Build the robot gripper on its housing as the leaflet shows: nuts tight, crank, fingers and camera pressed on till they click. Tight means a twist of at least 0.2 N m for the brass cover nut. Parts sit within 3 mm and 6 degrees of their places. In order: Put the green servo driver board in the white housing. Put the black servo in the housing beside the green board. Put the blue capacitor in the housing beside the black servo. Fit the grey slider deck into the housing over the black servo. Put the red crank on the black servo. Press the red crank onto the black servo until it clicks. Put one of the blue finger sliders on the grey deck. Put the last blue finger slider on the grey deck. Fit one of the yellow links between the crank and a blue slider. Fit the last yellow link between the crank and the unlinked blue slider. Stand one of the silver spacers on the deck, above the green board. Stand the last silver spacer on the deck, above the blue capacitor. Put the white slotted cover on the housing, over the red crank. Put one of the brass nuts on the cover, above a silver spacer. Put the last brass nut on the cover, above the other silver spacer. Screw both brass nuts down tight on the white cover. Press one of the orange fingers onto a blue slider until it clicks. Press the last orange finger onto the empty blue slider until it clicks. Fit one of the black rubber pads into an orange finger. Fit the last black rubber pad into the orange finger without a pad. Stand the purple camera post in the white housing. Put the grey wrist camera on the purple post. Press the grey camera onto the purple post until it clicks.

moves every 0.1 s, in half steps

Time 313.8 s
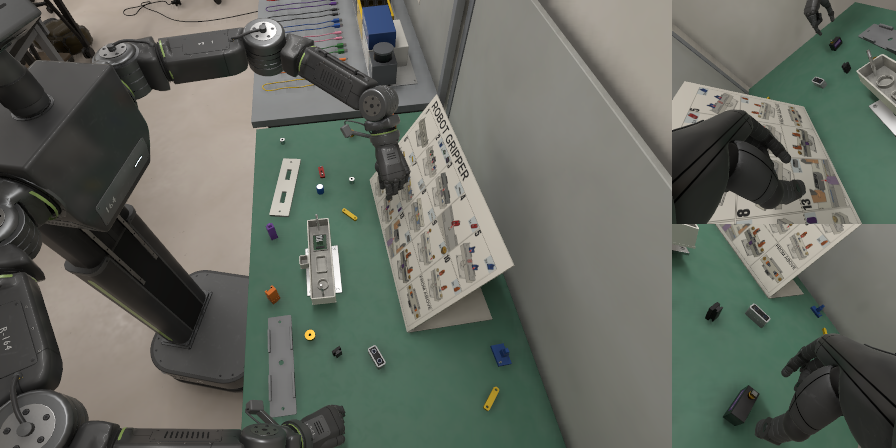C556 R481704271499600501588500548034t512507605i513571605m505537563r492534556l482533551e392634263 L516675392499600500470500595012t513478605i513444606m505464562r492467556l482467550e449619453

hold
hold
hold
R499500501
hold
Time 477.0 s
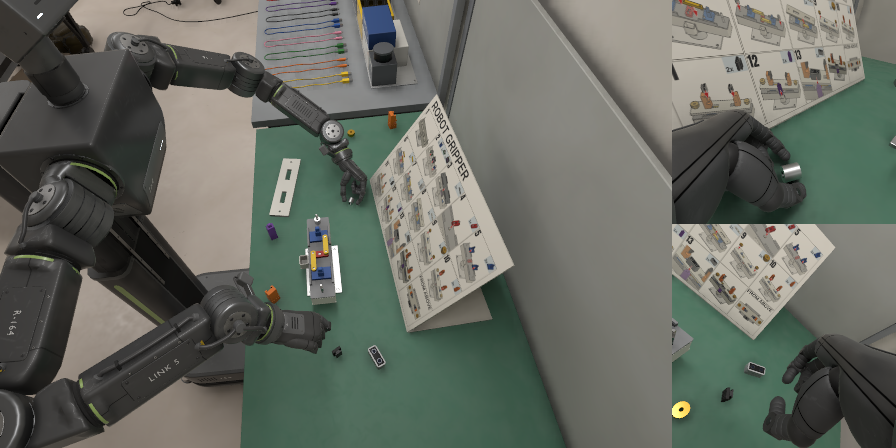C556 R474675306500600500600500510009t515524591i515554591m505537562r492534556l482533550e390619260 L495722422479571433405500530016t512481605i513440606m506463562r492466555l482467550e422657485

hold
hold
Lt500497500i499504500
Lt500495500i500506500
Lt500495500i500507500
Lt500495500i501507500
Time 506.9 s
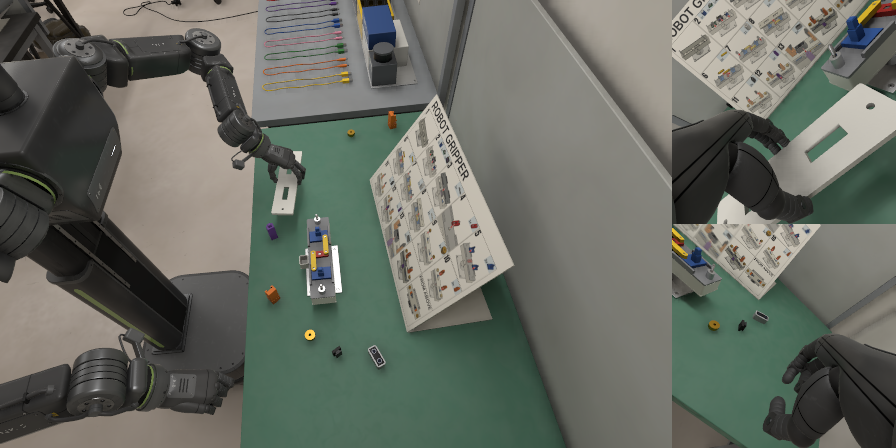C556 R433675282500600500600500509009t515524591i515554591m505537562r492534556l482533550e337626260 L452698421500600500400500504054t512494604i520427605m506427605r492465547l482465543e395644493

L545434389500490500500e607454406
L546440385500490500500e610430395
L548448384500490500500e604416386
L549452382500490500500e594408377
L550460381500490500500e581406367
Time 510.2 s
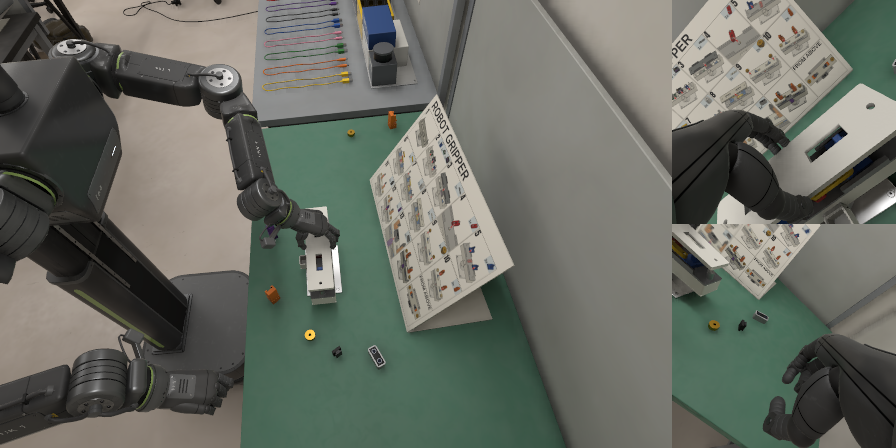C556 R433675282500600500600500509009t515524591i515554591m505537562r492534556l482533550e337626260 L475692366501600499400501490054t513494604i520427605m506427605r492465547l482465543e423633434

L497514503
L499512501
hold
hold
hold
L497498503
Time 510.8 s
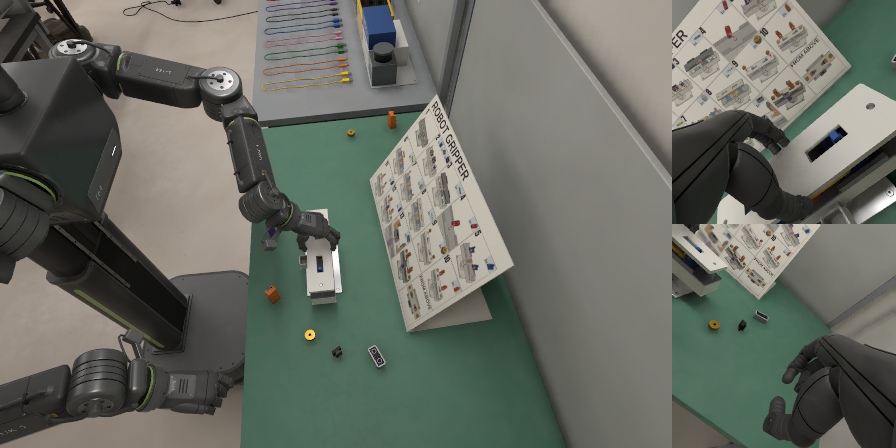C556 R433675282500600500600500509009t515524591i515554591m505537562r492534556l482533550e337626260 L475694366501600499400501490054t513494604i520427605m506427605r492465547l482465543e423634433

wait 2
L497508503
L497516503e494520494
L499520501e491528494
L499516501e491528494
hold
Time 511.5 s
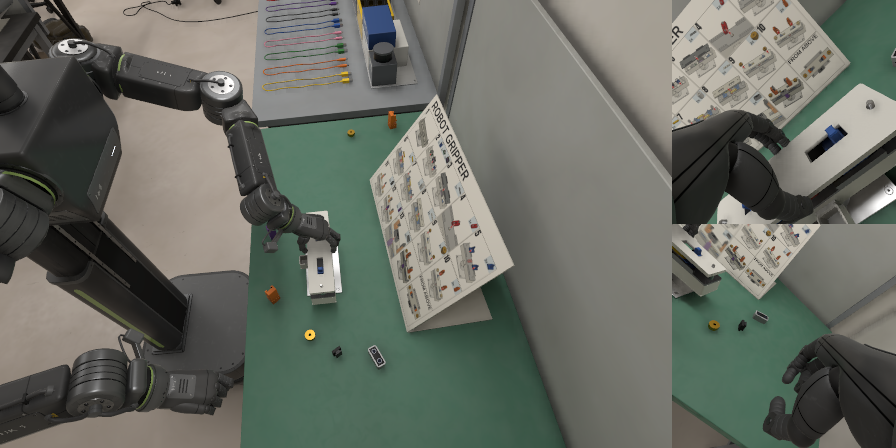C556 R433675282500600500600500509009t515524591i515554591m505537562r492534556l482533550e337626260 L475696366501600499400501490054t513494604i520427605m506427605r492465547l482465543e422637433

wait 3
Lt500490500i500505500m500505500r500499500
Lt500497500i500502500m500502500
Lt500501500i500499500m500499500r500501500
Lt500501500i500498500r500501500
Lt500501500i500498500m500498500
Lt500502500i500497500m500497500
L497494503t500505500i500496500m500495500r500500501l500501501
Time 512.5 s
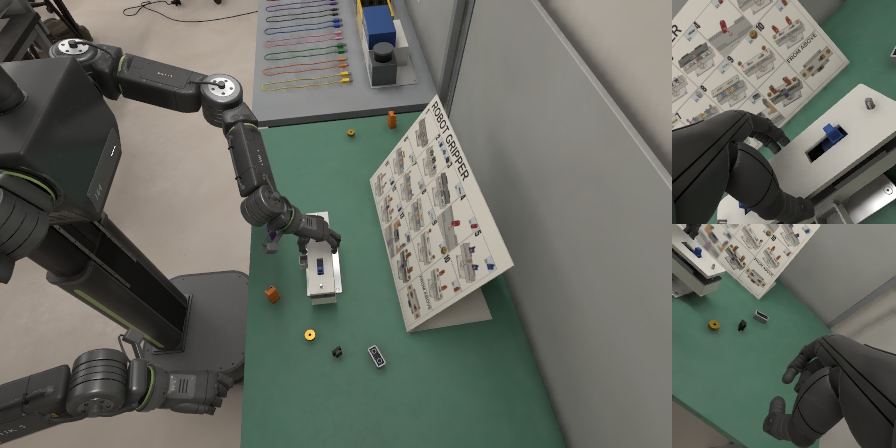C556 R433675282500600500600500509009t515524591i515554591m505537562r492534556l482533550e337626260 L475697366501600499400501490059t512496604i520425605m506425605r492465547l482465543e422638433

L497486503m500497500r500502502
L497474503r500501505l500501504
L497462503t500501500
L496446501r500500503
L497434503r500500504l501501503
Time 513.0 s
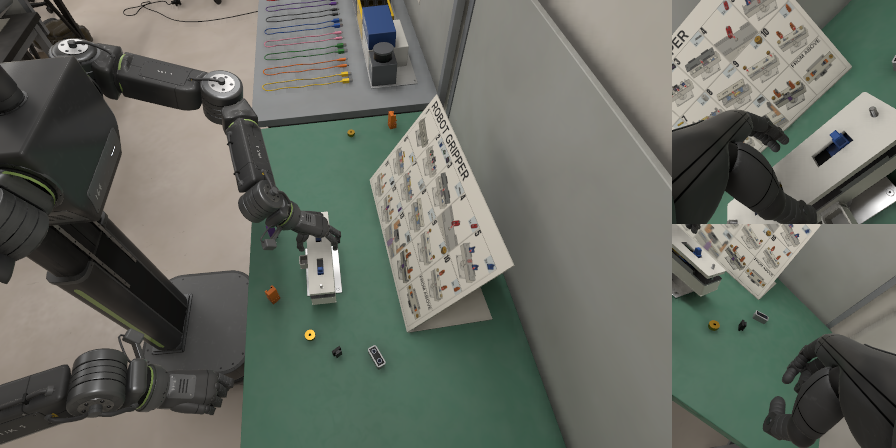C556 R433675282500600500600500509009t515524591i515554591m505537562r492534556l482533550e337626260 L475692366501600499400501490066t512501604i520422605m506422605r492466552l482466547e422636434

L497440511l501501503e510464513
L496456518e509466520
L494476520l500500501
hold
hold
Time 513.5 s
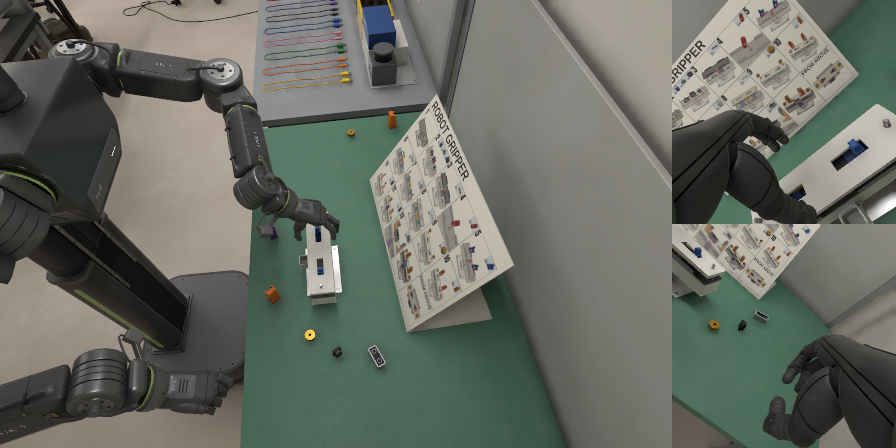C556 R433675282500600500600500509009t515524591i515554591m505537562r492534556l482533550e337626260 L475685368501600499400501490066t512501604i520422605m506422605r492466556l482467550e424631438

hold
hold
L502498524t500497500i499503500m500503500e503486514
L506496551t500491500i499508500m500509500e504470538
L512494590500498500500t500488500i500512500m500512500e503452571
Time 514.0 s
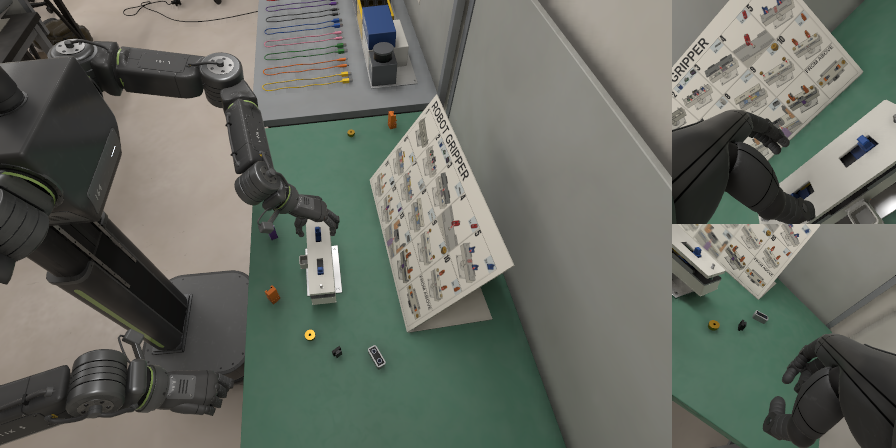C556 R433675282500600500600500509009t515524591i515554591m505537562r492534556l482533550e337626260 L475684372501600499400501490055t512495605i520427605m506428605r492466556l482467550e424629440

L516494623500494500500t500488500i500512500m500512500e498454593
L520494647500492500500t500498500i500501500m500501500e492446605
L522496663501488501500t501494500i500502500m499503500r499500499l500500499e482452612
L523498670500486503500t500498500i500503500m500503500r499500500l500500501e475462610
L523500672500484503500t500496500e467476610
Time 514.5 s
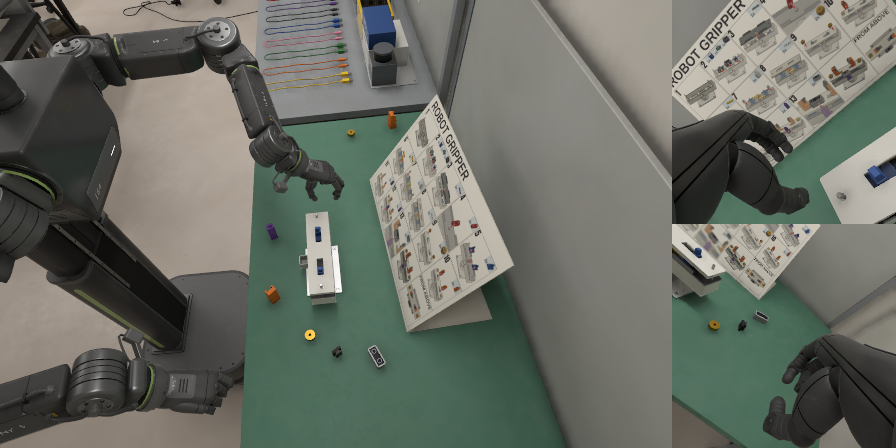C556 R433675282500600500600500509009t515524591i515554591m505537562r492534556l482533550e337625260 L480684399501600500401501484037t513486605i520436606m505437605r491466555l482467550e422620459

L523504672499482501500t500497500m500502500l500500501e461488605
Re501506499 L523508672500482500500t500492499i500504499m500504499r500500498l500500498e454496598
L522510674500480500500t500499500i500501500m499500500r501500500l500500499e451506595
L522512674501480501500t500502500i500499500m500499500
L523514672501480501500r500500501
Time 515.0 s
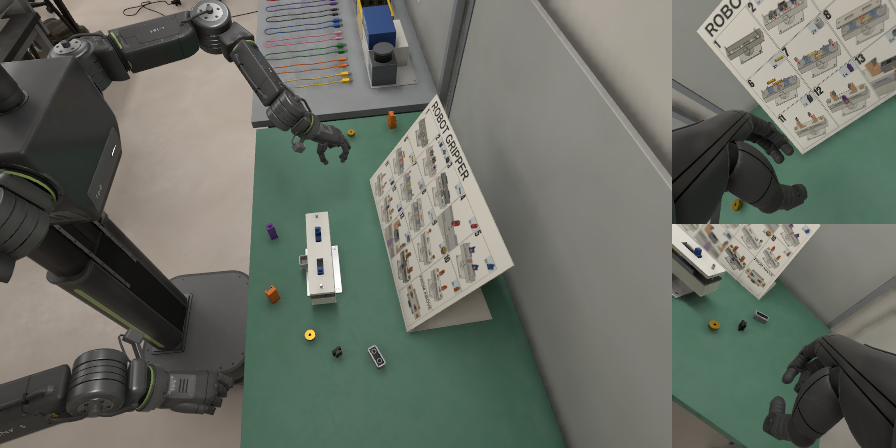C556 R433675282500600500600500509009t515524591i515554591m505537562r492534556l482533550e337626260 L485685431500600499404500473032t513483604i520438605m505438605r492466555l482467549e414619479

L523518672501480501500
L523524672500480500500l500500501
L523528672500482500500e463514545
L523536670501482499500e468512536
L522542668501484499500
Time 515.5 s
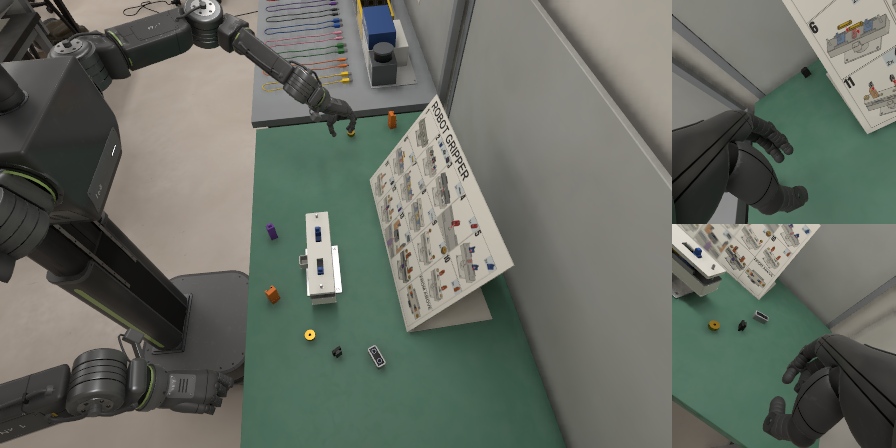C556 R433675282500600500600500509009t515524591i515554591m505537562r492534556l482533550e337626260 L490691463500600499408499461034t513484604i520437605m505438605r492466556l482467550e406622490

L522554663501484499500
L522564657501486499500
L518578636
L515586610501494499500
L509580574
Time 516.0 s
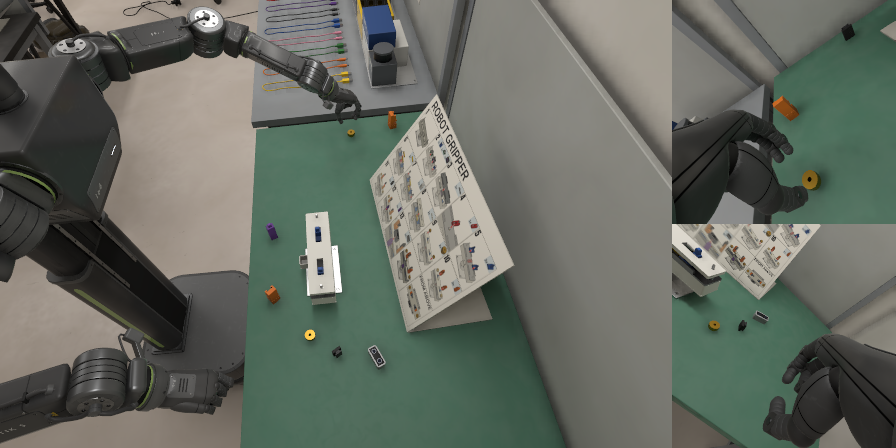C556 R433675282500600500600500509009t515524591i515554591m505537562r492534556l482533550e337626260 L494704490499600499411499455034t513484604i520437605m505438605r492466556l482467550e404629490

L503566542
L500544520
hold
hold
hold
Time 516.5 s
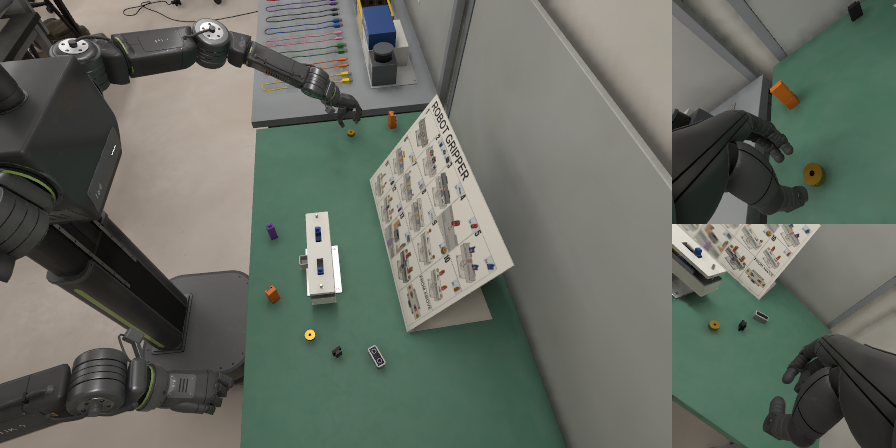C556 R433675282500600500600500509009t515524591i515554591m505537562r492534556l482533550e337626260 L494711494500600500411500454034t513484604i520437605m505438605r492466556l482467550e405635487

L499500499
hold
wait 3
L497498497
hold
hold
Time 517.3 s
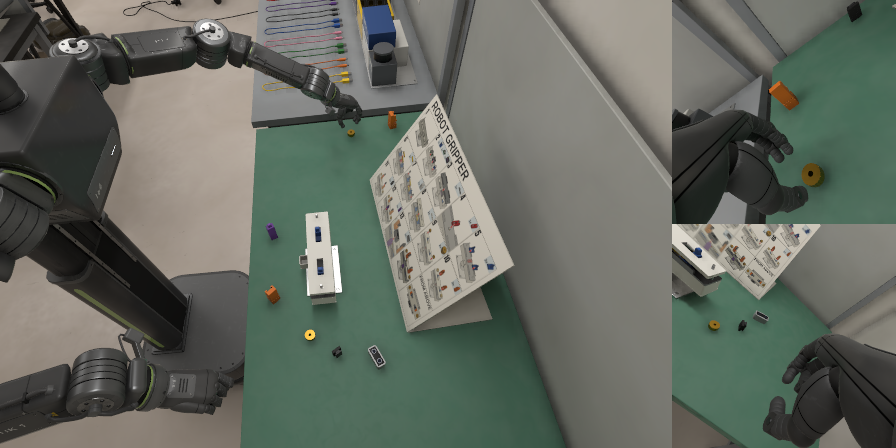C556 R433675282500600500600500509009t515524591i515554591m505537562r492534556l482533550e337626260 L494711493500600500411500454034t513484604i520437605m505438605r492466556l482467550e405635487

hold
hold
L501514496
L506528491
L506542491
L503546494
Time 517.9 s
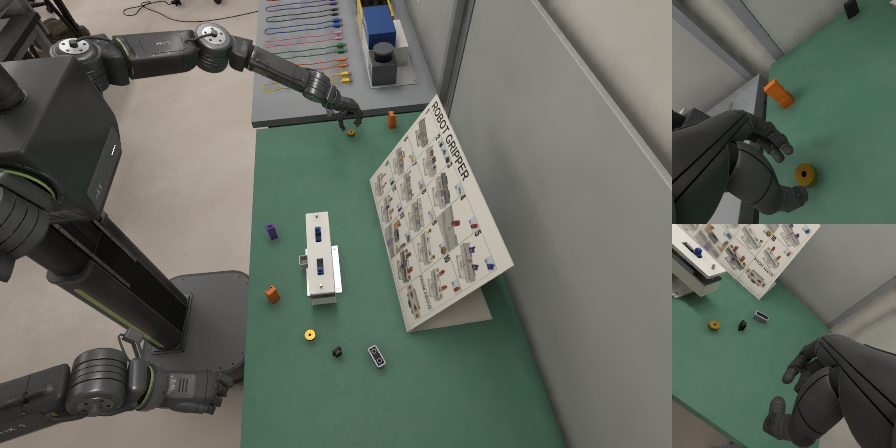C556 R433675282500600500600500509009t515524591i515554591m505537562r492534556l482533550e337626260 L495714492500600500411500454034t513484604i520437605m505438605r492466556l482467550e406637484

L500542497
L499534499
hold
hold
hold
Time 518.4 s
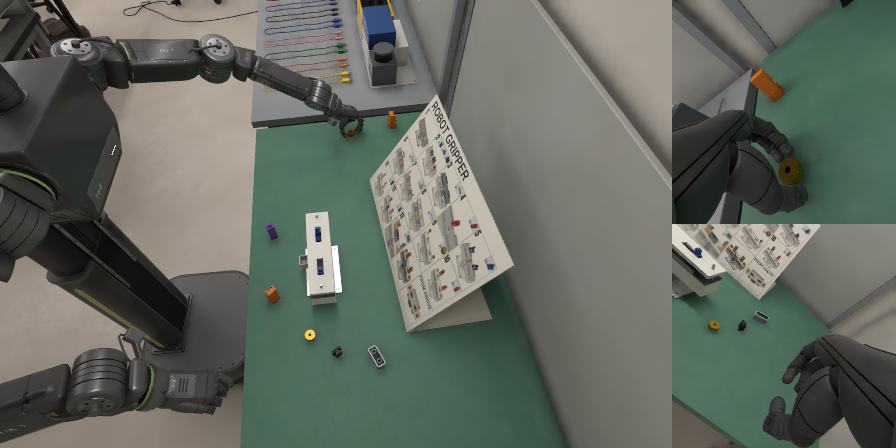C556 R433675282500600500600500509009t515524591i515554591m505537562r492534556l482533550e337626260 L495720492500600500411500454034t513484604i520437605m505438605r492466556l482467550e408641480

hold
hold
Lt500495500i500505500m500505500
hold
Lt500495500i500505500m500505500
Lt500496500i500505500m500505500
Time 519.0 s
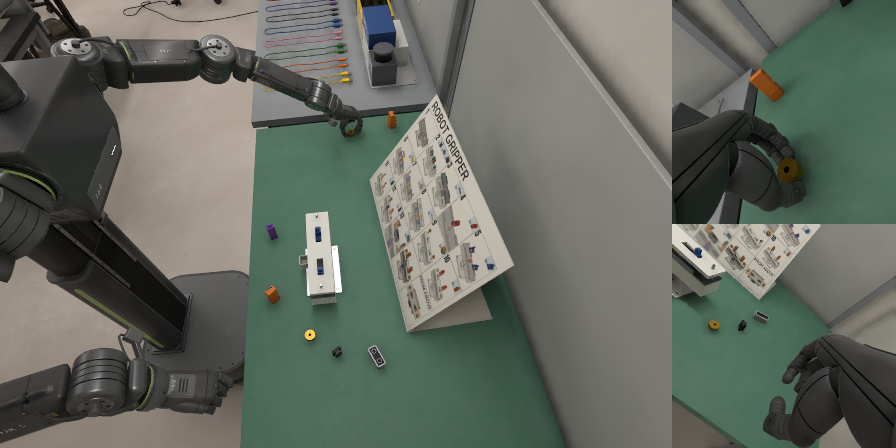C556 R433675282500600500600500509009t515524591i515554591m505537562r492534556l482533550e337626260 L495721492500600500411500454026t513480604i520442605m505442605r492466556l482467550e408642480

Lt500496500i500505500m500505500
Lt500496500i500505500m500505500
Lt500501500i500505500m500499500
Lt500496499i500501499m500502499
Lt501491497i499502498m500504498r500500498l501500498
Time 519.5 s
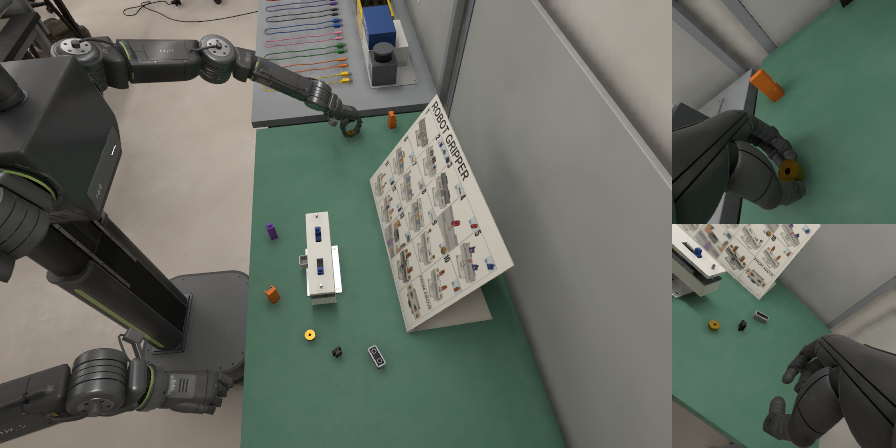C556 R433675282500600500600500509009t515524591i515554591m505537562r492534556l482533550e337626260 L495721492500600500411500454020t513479605i520447606m505445606r492466556l482467550e408641480

Li499502499
Lt500492498r500500497l501500498
Li500504500l501500498
Li500504499r500500498
Lr500500498l500500498
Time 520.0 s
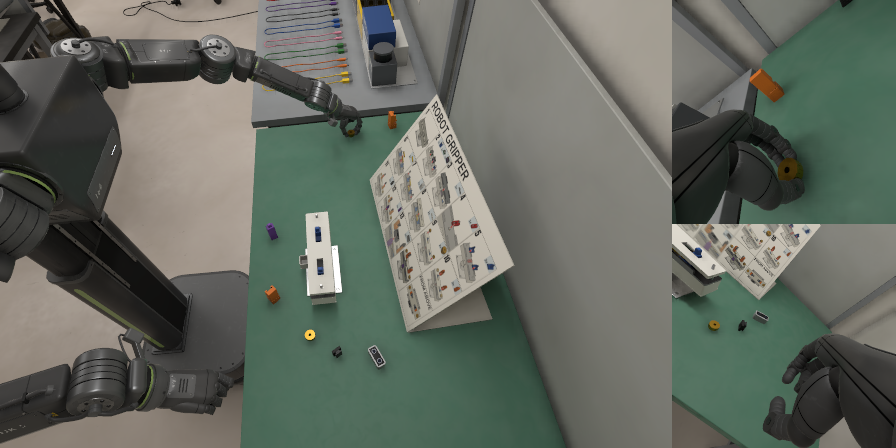C556 R433675282500600500600500509009t515524591i515554591m505537562r492534556l482533550e337626260 L495721492500600500411500454019t513477604i520446606m506445605r492467552l483467547e408642480

Lr500500498l500500498
Lr500500498
Lt501492499i499504499r500499498l500499498
L496488499t501491498m499505498e503486506
L496466496r500499498
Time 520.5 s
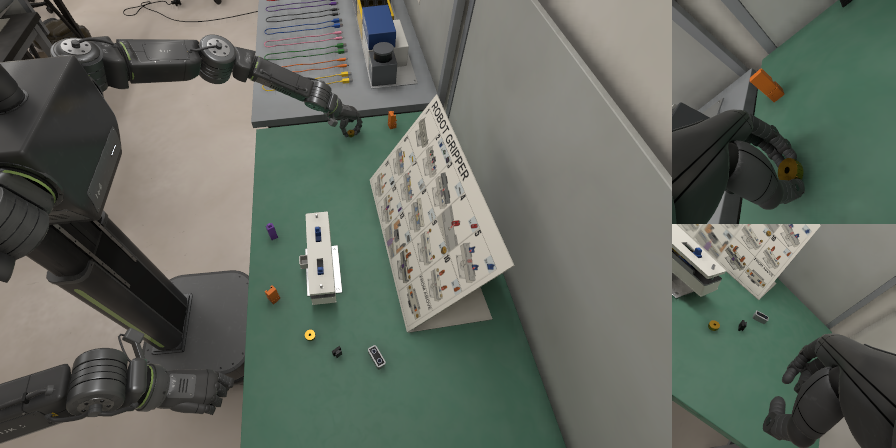C556 R433675282500600500600500509009t515524591i515554591m505537562r492534556l482533550e337626260 L495721492500600500411500454018t513477604i520447605m505446605r492466549l482466544e408641480

L493438479500504500500l500499499
L488410455500514500500r500499499
L480396427500524500500t501490498i499505499l500499499
L474392398500536500500r500499499
L470400377499546501500e483438537
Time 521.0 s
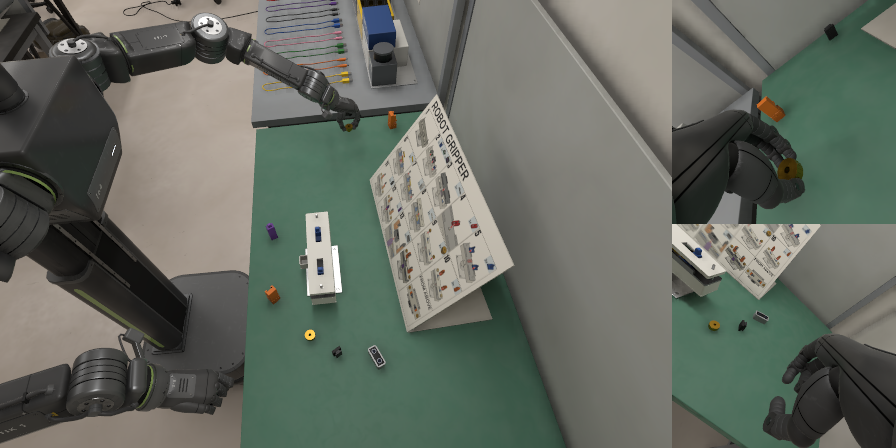C556 R433675282500600500600500509009t515524591i515554591m505537562r492534556l482533550e337626260 L494706483500600500407501463018t513477604i520446606m505446605r492465548l482465543e404630489

L467412363499554501500t500490497r499499499e486442526
L465424353499560501500
L463434347499564501500
L463442342499566501500
L461448340499568501500e521472482
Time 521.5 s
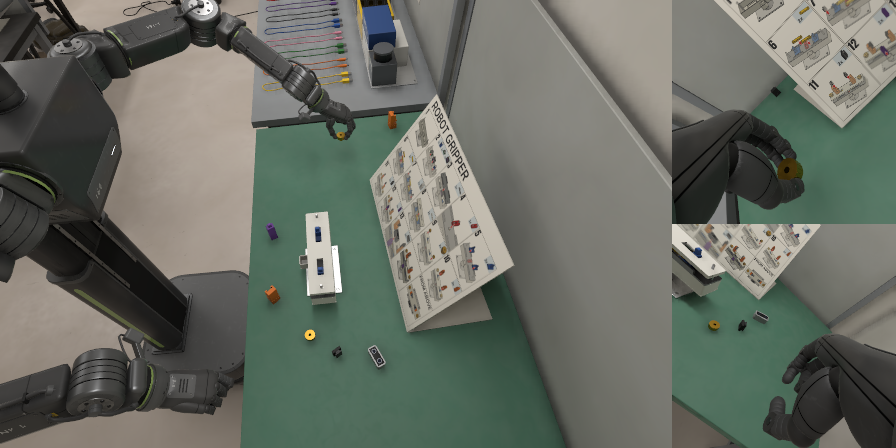C556 R433675282500600500600500509009t515524591i515554591m505537562r492534556l482533550e337626260 L488692456500600500400500499018t513477604i520446606m505446605r491464547l482465543e403622492

L461454338499568501500e527474473
L461460338499568501500e531478466
L461466335497566500500e539482455
L461472335499562499500
L461478335499556499500
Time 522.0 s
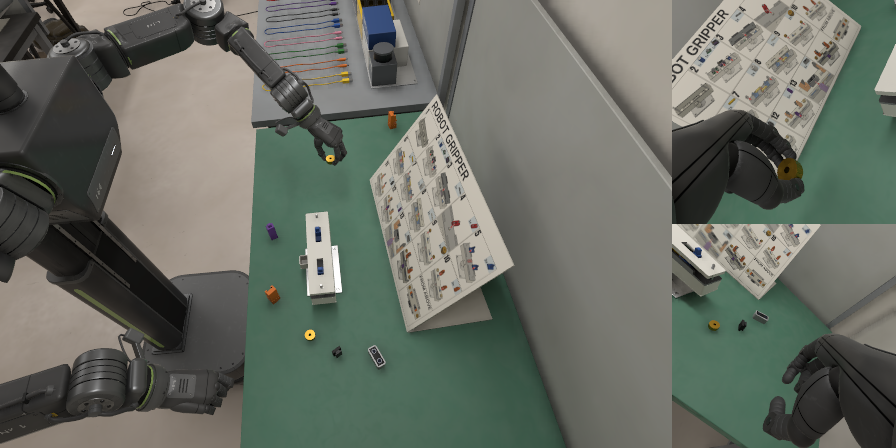C556 R433675282500600500600500509009t515524591i515554591m505537562r492534556l482533550e337626260 L481685426500600500409500540018t513477604i520446606m505446605r491464547l482465543e409618486

L461484335500552500500
L463494342499542501500e549502419
L464506354499530501500e545508418
L470516380497518500500e536510426
L477524415e527518442
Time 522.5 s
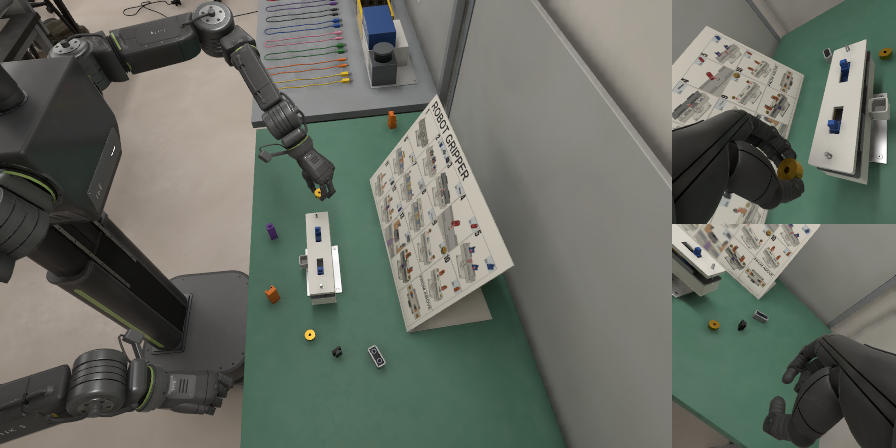C556 R433675282500600500600500509009t515524591i515554591m505537562r492534556l482533550e337626260 L475684397500600500422499563018t513477604i520446606m505446605r491464547l482465543e418618472

L484526448
L491522475
L494516489
hold
hold
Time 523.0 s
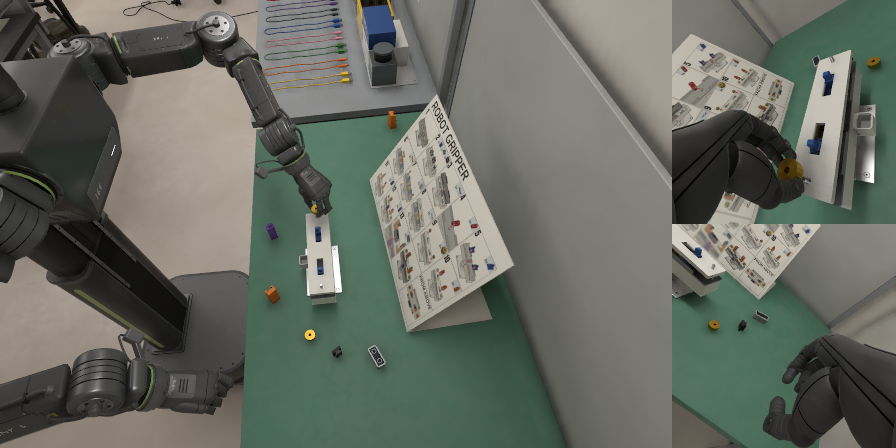C556 R433675282500600500600500509009t515524591i515554591m505537562r492534556l482533550e337626260 L473688390500600500423500564018t513477604i520446606m505446605r491464547l482465543e420621467

L497500503
hold
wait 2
Lt499491498i499506498m501505499
L499498504
hold
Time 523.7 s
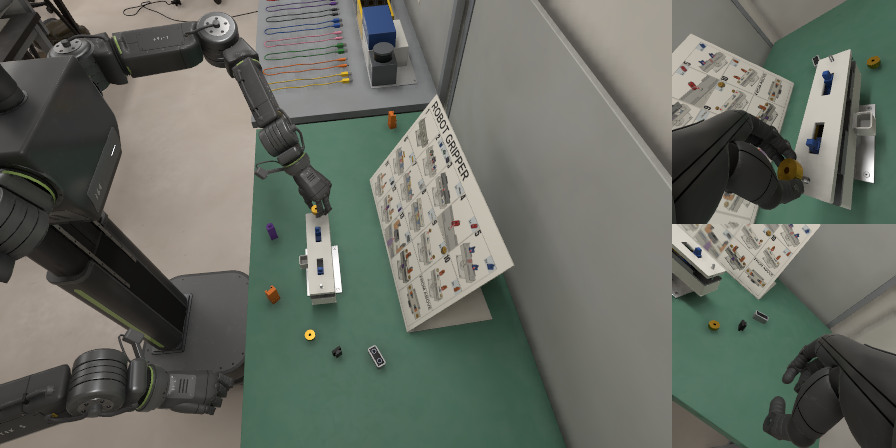C556 R433675282500600500600500509009t515524591i515554591m505537562r492534556l482533550e337626260 L473689390500600500423500564018t512477604i520447605m505445605r491464547l482465543e419621467

hold
L497498503t501490497
hold
hold
L496502501
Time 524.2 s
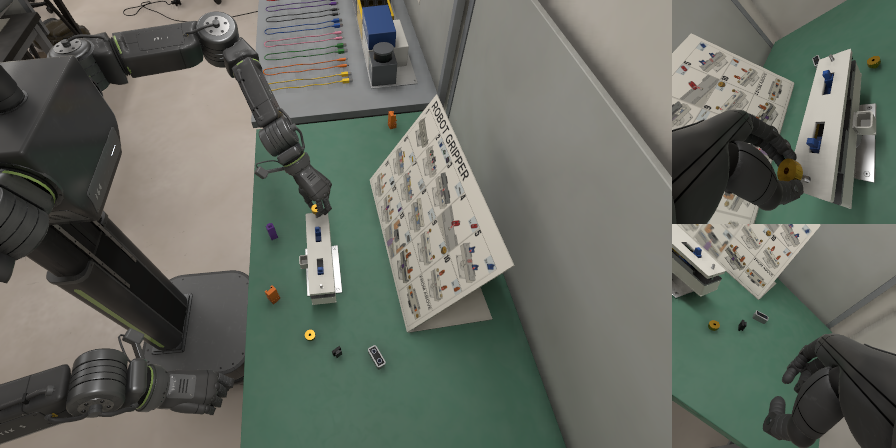C556 R433675282500600500600500509009t515524591i515554591m505537562r492534556l482533550e337626260 L473689390500600500423500564018t511477604i520447605m506446606r491464547l482465543e419621467

L493506501t502490498m499505498
L493508501
L493508501
L496508501
L496508501
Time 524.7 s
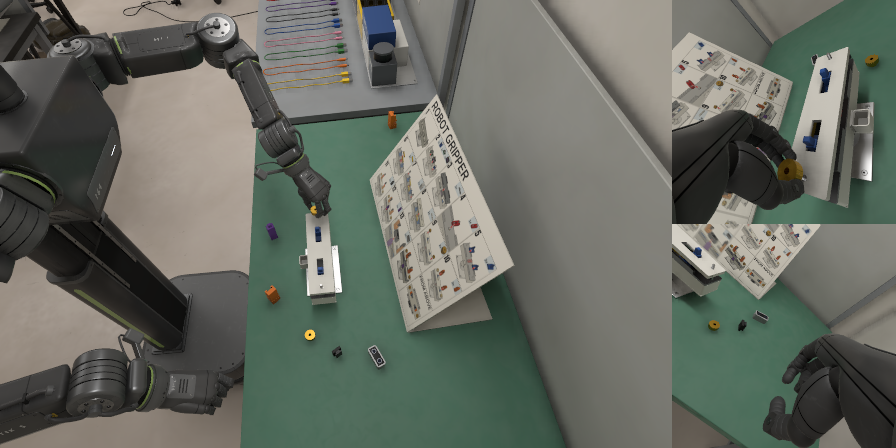C556 R433675282500600500600500509009t515524591i515554591m505537562r492534556l482533550e337626260 L473690390500600500423500564018t512477604i520447605m505446605r491464547l482465543e419622467

L499510501
L499512501
L499512501
L497510503
hold
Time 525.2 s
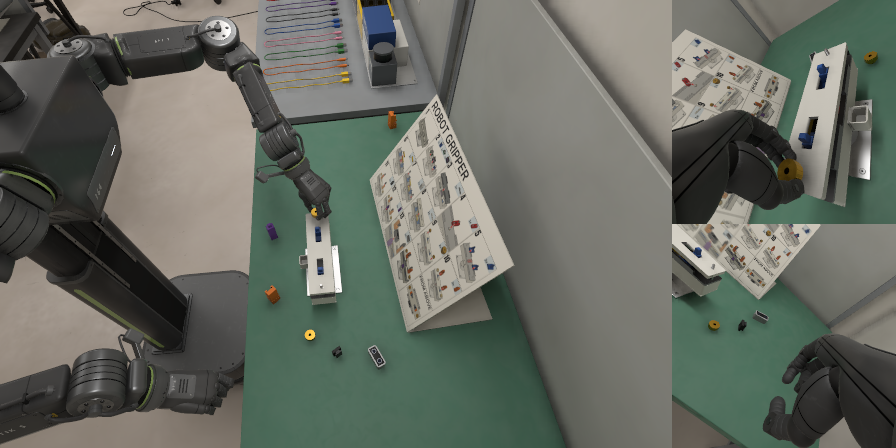C556 R433675282500600500600500509009t515524591i515554591m505537562r492534556l482533550e337626260 L473692390500600500423500564018t512477604i520447605m505446605r491464547l482465543e419623467

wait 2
Lt501492499i500504499m500504499
Lt500497500i500501500m500501500
Lt500501500i500499500m500499500
Lt500501500m500499500
Lt500502500i500498500m500498500
Lt500503500i500498500m500498500
L497494500t500505500i500494500m500495500r500501501l500500501
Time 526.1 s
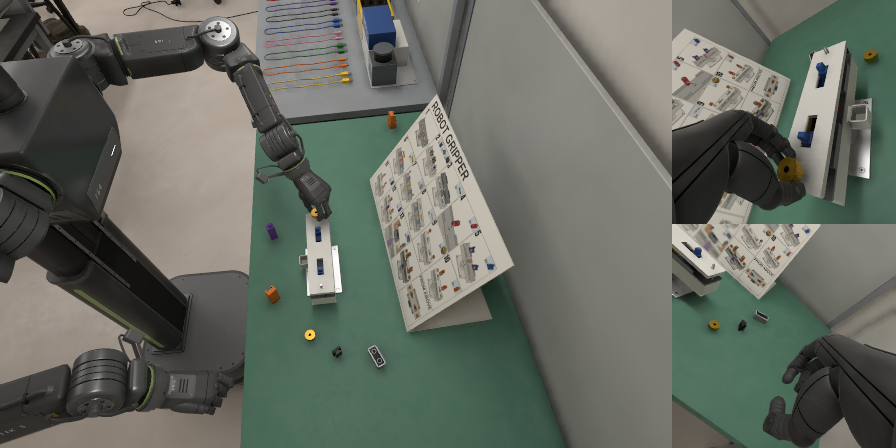C556 R433675282500600500600500509009t515524591i515554591m505537562r492534556l482533550e337626260 L473693390500600500423500564023t512479605i520444606m505443606r491464547l482465543e419624467

L497486500t500503500l500500502
L497474500r500501505l500501503
L499462501r500501504l501502505
L499444501l500501503
L499434504r500501503
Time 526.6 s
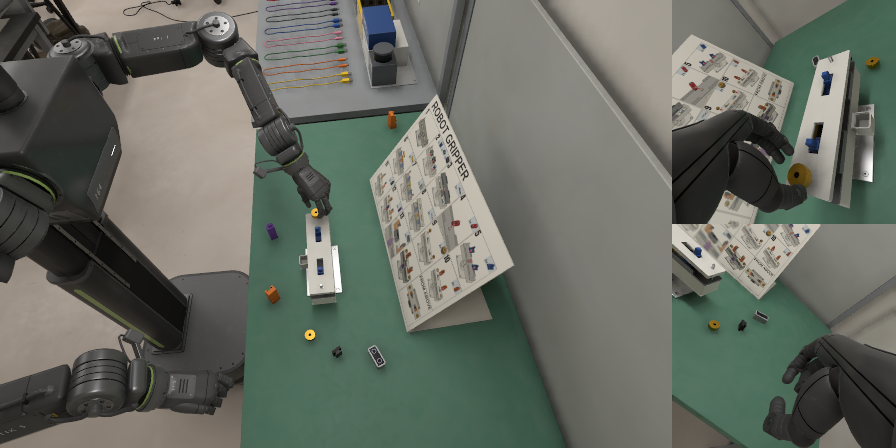C556 R433675282500600500600500509009t515524591i515554591m505537562r492534556l482533550e337626260 L473688390500600500423500564031t512482605i520439606m505439606r491466552l482467548e419621468

L504440510l500500501
L509458517
L509476514r500500502l501500501
Ll501500501
hold
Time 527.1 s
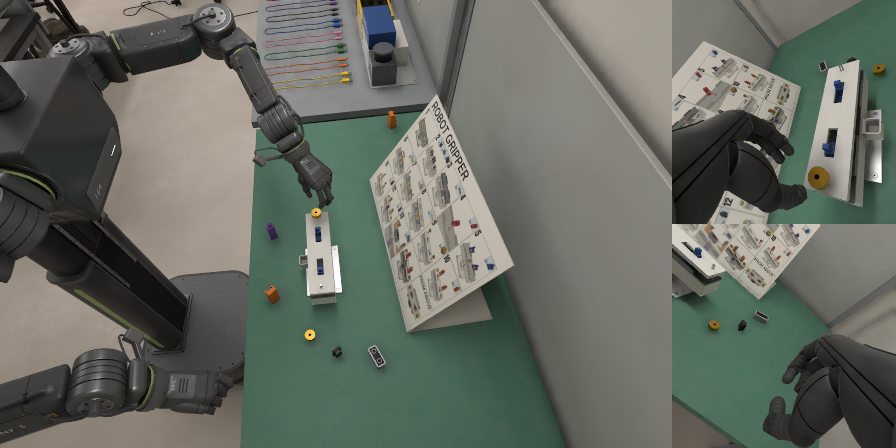C556 R433675282500600500600500509009t515524591i515554591m505537562r492534556l482533550e337626260 L474680392500600500423500564031t512482605i520439606m505439606r491467555l482467549e419617469

hold
Ll500501501
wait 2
Rt500498503i499504505m500500504
Rt500489511i500515512m499504519
Rt500476514i502527513m499523537
Rt499471509i503526507m500544536
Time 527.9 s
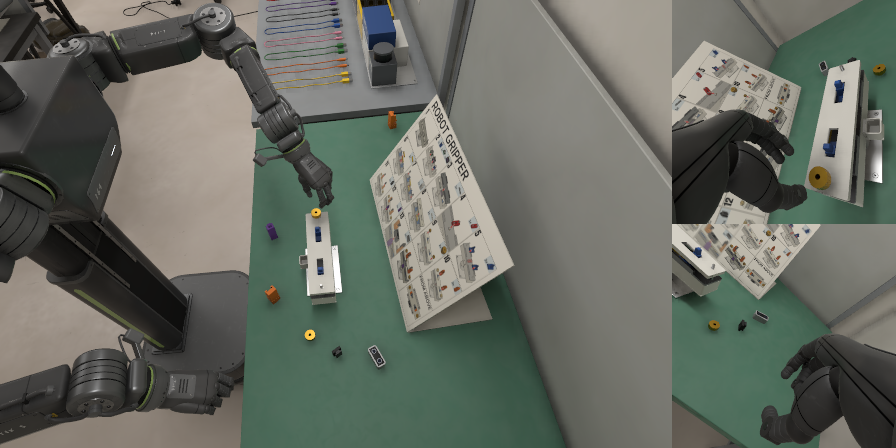C556 R433675282500600500600500509031t515512602i515571604m504541584r492534556l482533550e337626260 L474680392500600500423500564031t512482605i520439606m505439606r491467555l482468550e419617470

Rt498477501i505518500m501546521
Rt498488498m501529505
Rm501514500
hold
R500498506t500503501i500497501m500497500
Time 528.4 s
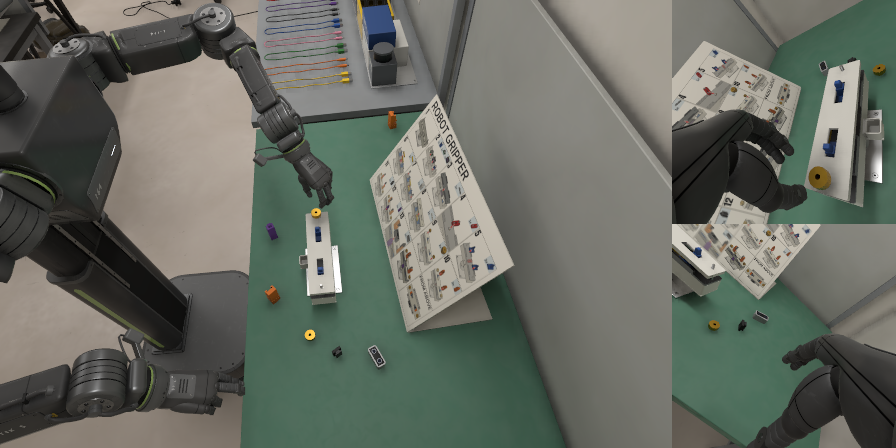C556 R433675282500600500600500509080t513490603i520587605m505589606r492534556l482533550e337626260 L474680392500600500423500564031t512482605i520439606m505439606r491467555l482468550e419617470

R513496518t500509501i500492500m500489499
R533494538500498500500t500511501i500489500m500489500
R561498563500492500500t500512500i501491499m500488500
R585506587500484500500t500511500i501490500m500488501
R601522606500476500500t500512500i500488500m500488500
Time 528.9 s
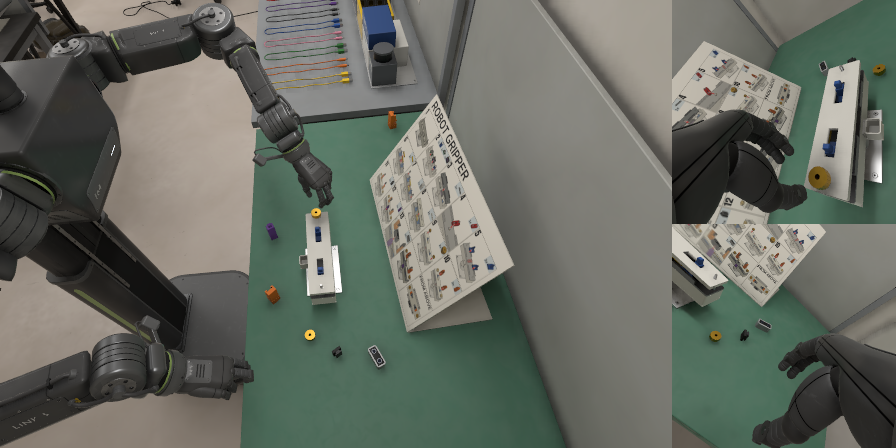C556 R440675289500600500599500512055t513505605i520573605m505572606r492534556l482533550e348623258 L474680392500600500423500564031t512482605i520439606m505439606r491467555l482468550e419617469

R611536615500470500500t500502500i500499500m500499500
R609556617500466500500t500507500i500498500m500498499r500500499l500500499
R607576614500462497500t500501500i500497500m500497500r500499500l501500500
R595600603500464497500t500504500m500495500
R582618590500466497500t500504500i500496500m500496500e657502563
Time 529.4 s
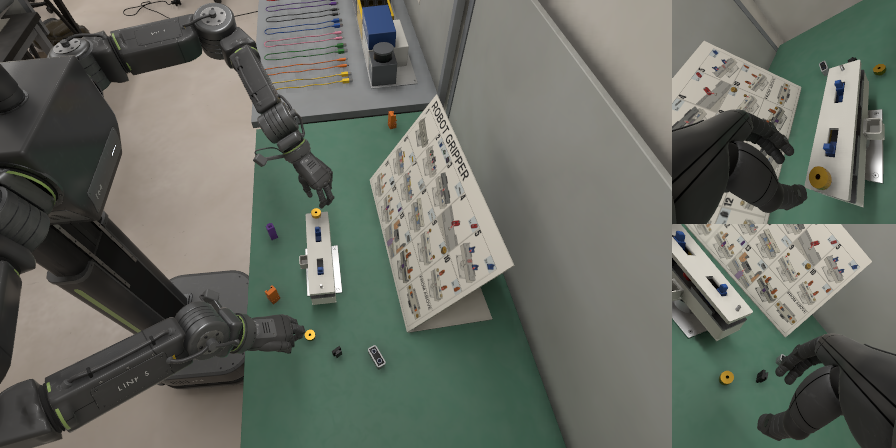C556 R461686310499600500595501532040t513512605i520565606m505565605r492533555l483533550e381616261 L474680392500600500423500564031t512482605i520439606m505439606r491467555l482468550e419617470

R561628569500472497500t500505499m500498499e630520564
R541628549501478499500t500501500i500498500m500499500e602534559
R521608530t500502500i500498500m500499500e568540545
R509582517t499500500i500499500e543534531
R501550507 Le503492497
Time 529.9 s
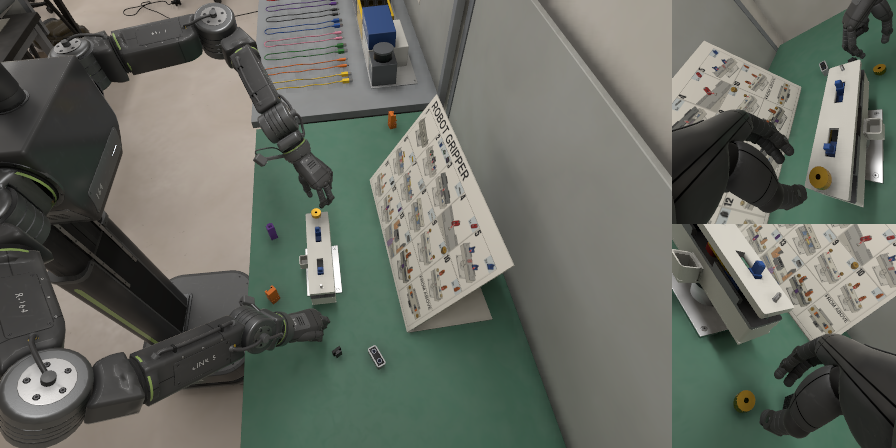C556 R470708319499600500589501545033t513516604i520562606m505562605r492533556l483533550e400621271 L474680392500600500423500564031t512482605i520439606m505439606r491467555l482468550e419617470

R500526503500498497500
R499510501
hold
hold
hold
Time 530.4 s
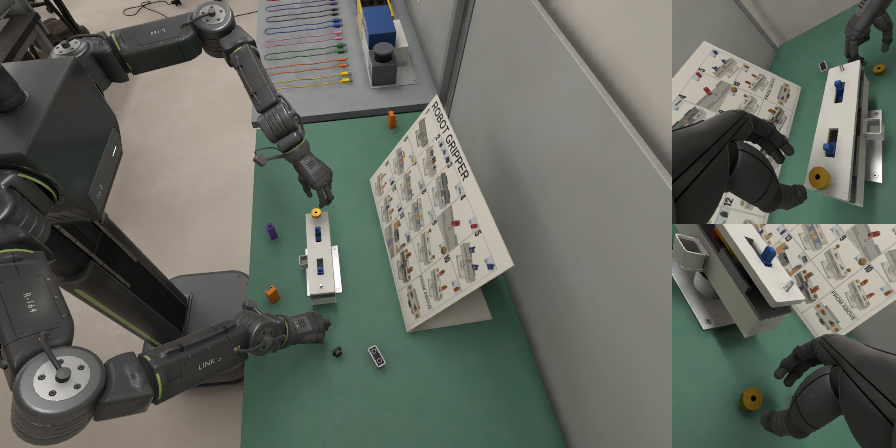C556 R470711319500600500589500546033t512516604i520562606m505562605r492533556l483533550e401623272 L474680392500600499423500564031t512482605i520439606m505439606r491467555l482468550e419616469

R492514509500502500500
R487528516
R486542517
R489548511500502500500
R494542506
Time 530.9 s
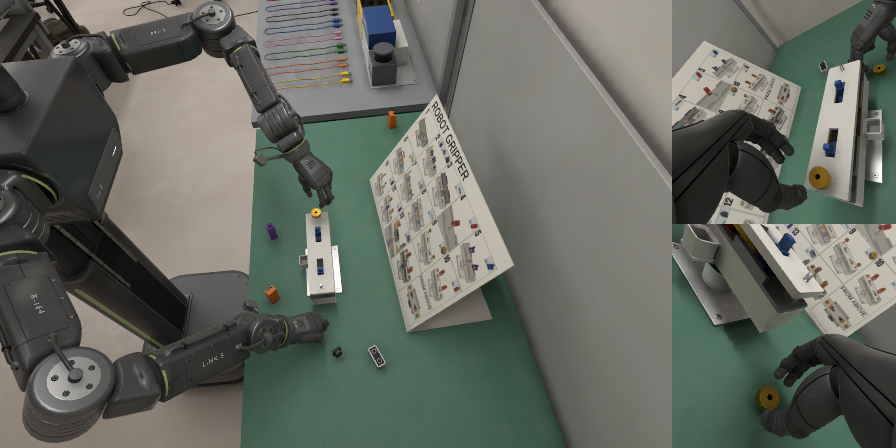C556 R469716321500600500589500545033t512516604i520562605m505562605r492533556l483533550e402627273 L474680392500600500423500564031t512482605i520439606m505439606r491467555l482468550e419616469

R496534501
hold
R496510501
R499502501499500499500
hold
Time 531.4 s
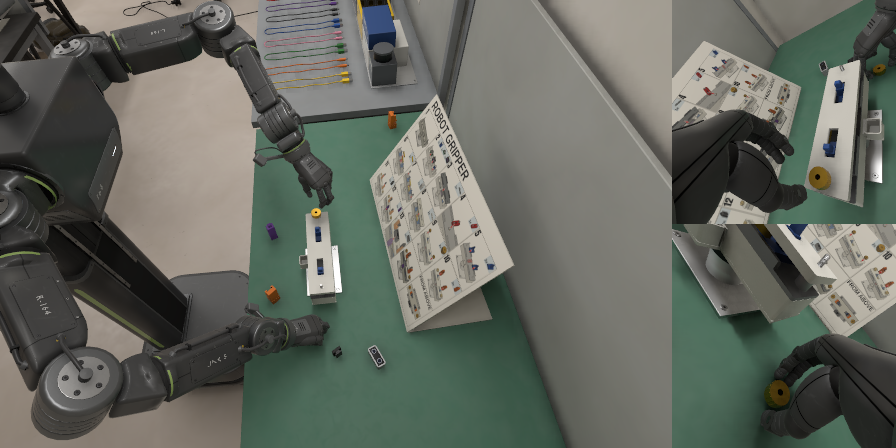C556 R468721321500600500589500545033t512516604i520562606m505562605r492533556l483533550e402630274 L474680392500600500423500564031t512482605i520439606m505439606r491467555l482468550e419616469

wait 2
Rt500502500i500497500m500498500
Rt500505500i500494500m500495500
hold
Rt500504500i500494500m500495500
Rt500504500i500494500m500495500
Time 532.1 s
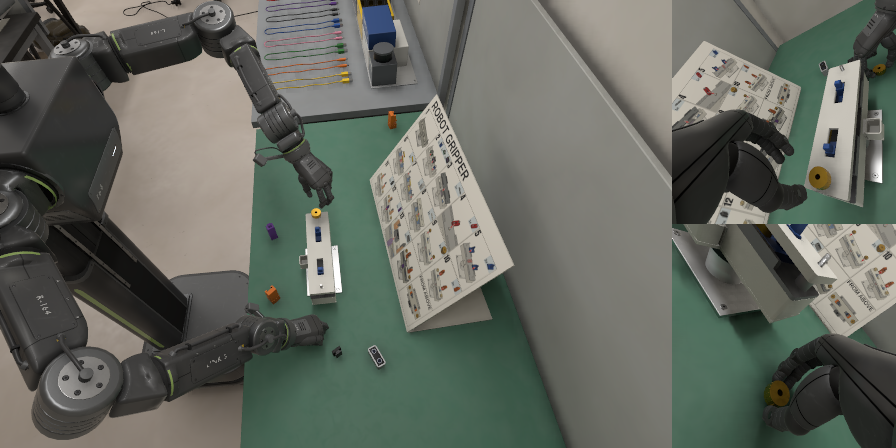C556 R468721321500600500589500545023t512521604i520556606m505557605r492533556l483533550e402630274 L474680392500600500423500564031t512482605i520439606m505439606r491467555l482468550e419616469

Rt500504500i500494500m500495500
Rt500499500i500499499m500495500
Rt501503500i499497499m500499500
Rt501508498i499495499m500499499r500501499l500500499
Rt501510498m500499499r500500497l500500498
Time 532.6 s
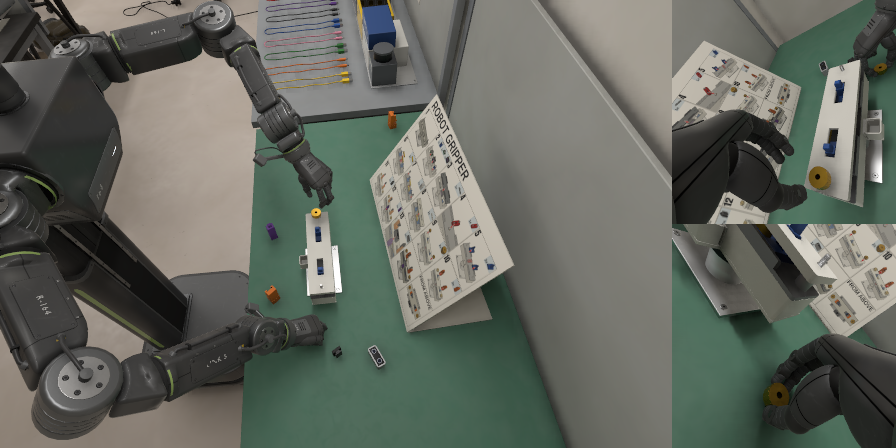C556 R468721321500600500589500545019t512521605i520553606m505553605r492534555l483533550e402630274 L474680392500600500423500564031t512482605i520439606m505439606r491467555l482468550e419616469

Rm500498499
Rt501509498i499494498m500496499r500500497l500500498
Rl500500498
Rr500500498l500500498
Rt501510498r500500498l500500498
Rr500500498
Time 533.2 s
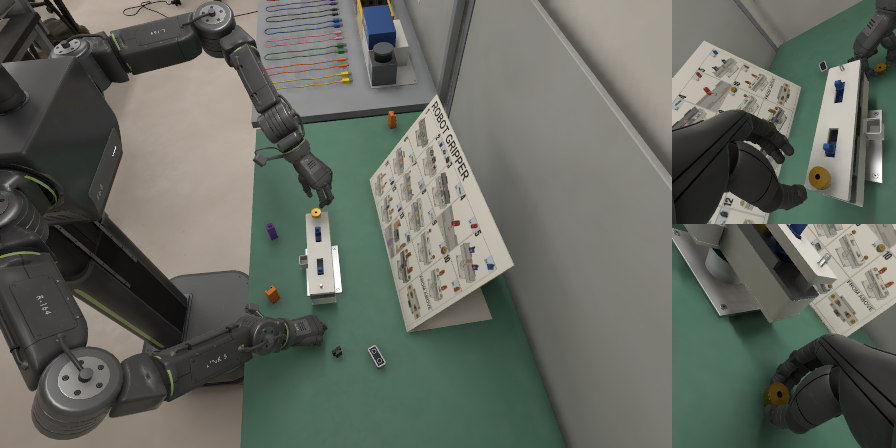C556 R468721321500600500589500545018t512522605i520552606m505553605r492533550l482533546e402630274 L474680392500600500423500564031t512482605i520439606m505439606r491467555l482468550e419616469

Rr499501498l500501498
R497496503m500496498
R497480503500498500500t501511497i499494498r500501498
R499458504500496500500l500501499
R501426510500488500500r500501499
R506398517500478500500e499438490
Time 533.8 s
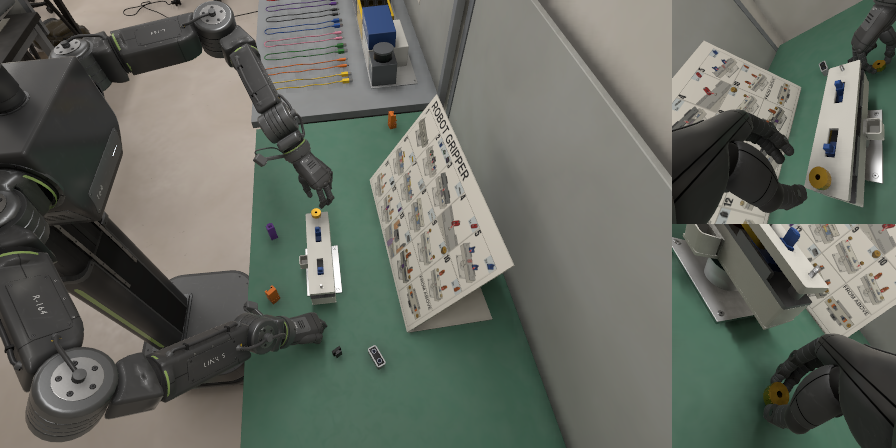C556 R469716321500600500589500546018t512522604i520552606m506553605r492535548l482535543e402627273 L474680392500600500423500564031t512482605i520439606m505439606r491467555l482468550e419616469

R511380531500466500500e499440493
R517372545500458500500t501512497i499493498r500501499e508440500
R523372562501452501500
R529380576501452501500 L497500503
R533402586501458501500m499495498
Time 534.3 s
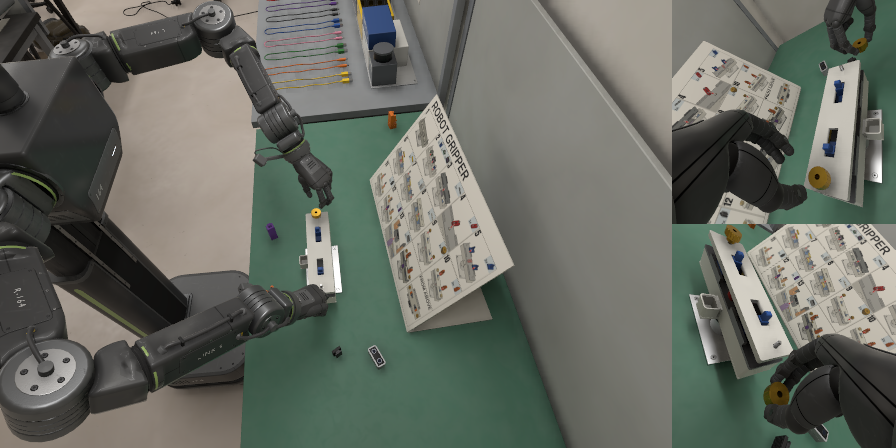C556 R472694329500600499575500566018t512522604i521552606m506553605r492536547l482535543e403616273 L474680392500600500423500564031t512482605i520439606m505439606r491467555l482468550e419616469

R536428589500468500500
R529464573500478500500t502510498i498494499m500496499
R520494551t502508498i499495499m500497499
R509510528r500500501
R503514514i499494498
